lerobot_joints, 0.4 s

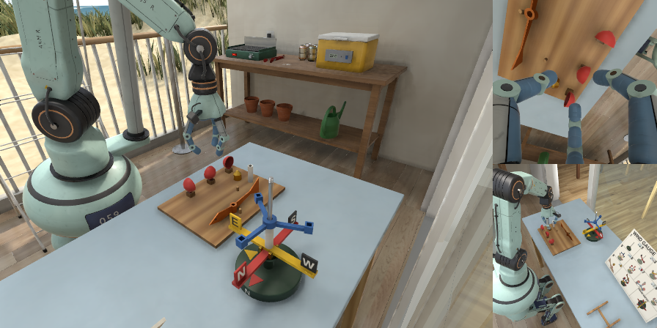R joints -39 -1 125 -11 48 -131, 266 209 908, 1 -1 -100, -100 7 -1, 51, tips 0 -33 147, 29 17 147, -29 17 146. Torso joints 155. Base. Camera 758 -238 1240, -55 66 -51, 78 63 -2
{"j1.pos": -38.6, "j2.pos": -1.1, "j3.pos": 124.8, "j4.pos": -10.6, "j5.pos": 47.9, "j6.pos": -131.1, "grip.pos": 36, "thumb_x.pos": 0.0, "thumb_y.pos": -33.2, "thumb_z.pos": 146.8, "index_x.pos": 29.2, "index_y.pos": 17.1, "index_z.pos": 146.9, "middle_x.pos": -29.0, "middle_y.pos": 16.8, "middle_z.pos": 146.1, "t1.pos": 155.0, "forward.pos": 0.0, "left.pos": 0.0, "turn_left.pos": 0.0}

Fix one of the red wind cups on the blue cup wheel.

{"j1.pos": -42.7, "j2.pos": 2.6, "j3.pos": 131.5, "j4.pos": -12.5, "j5.pos": 38.0, "j6.pos": -127.3, "grip.pos": 36, "thumb_x.pos": 0.0, "thumb_y.pos": -33.0, "thumb_z.pos": 146.7, "index_x.pos": 29.5, "index_y.pos": 17.2, "index_z.pos": 146.5, "middle_x.pos": -29.4, "middle_y.pos": 16.7, "middle_z.pos": 146.0, "t1.pos": 155.0, "forward.pos": 0.0, "left.pos": 0.2, "turn_left.pos": 0.0}
